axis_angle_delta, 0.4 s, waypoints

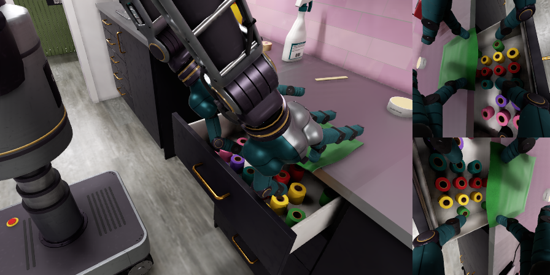R 609 -663 193, 58 -1 -82, 82 -2 58, 84, tips 0 -58 232, 37 160 211, 0 55 235, -37 160 211. L 615 -503 192, 49 -54 -69, -81 1 -58, 81, tips 0 56 232, 37 -165 206, 0 -53 234, -37 -165 206. Camera 179 -921 639, 43 66 -61, 85 -53 1

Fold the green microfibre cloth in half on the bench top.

right position: -0.2 -0.1 -0.3; rotation: 0.09 0.97 -0.21 0.6; gripper: 6.9; thumb: 0.0 0.1 0.0; index: 0.0 0.7 -0.7; middle: 0.0 -0.5 -0.1; ring: 0.0 0.6 -0.6
left position: -0.1 0.1 -0.3; rotation: 0.16 0.97 -0.17 1.0; gripper: 6.5; thumb: 0.0 -0.1 0.0; index: 0.0 0.0 0.0; middle: 0.0 0.5 0.0; ring: 0.0 0.0 0.0
